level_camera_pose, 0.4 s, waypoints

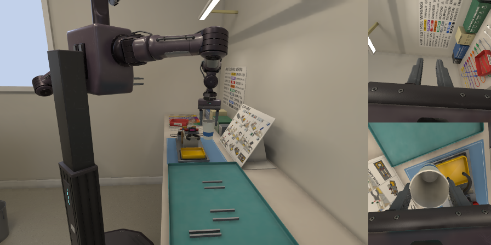R 130 266 999, 0 100 0, -98 0 18, 65. L -292 91 1431, 89 -1 46, 0 100 0, 24. Base. Camera 1349, 0 26 97, 100 -2 0
R532567500500600500402500518065 L427523608589499546500600500024 B500500500

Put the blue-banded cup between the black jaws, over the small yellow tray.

R523559515500600500400500494064
